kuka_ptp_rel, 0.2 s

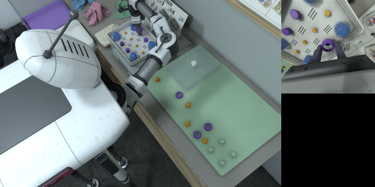R joints -10 99 -93 77 99 -88 121, 636 458 201, 1 1 -100, 56 83 1, 41. Torso joints 662. Base. Camera 175 -487 1261, 19 47 -86, 83 -55 -12

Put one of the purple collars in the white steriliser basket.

PTP_REL {A1 0.25, A2 -1.16, A3 -0.56, A4 0.55, A5 -1.01, A6 0.87, A7 0.24}
GRIP(30.6)
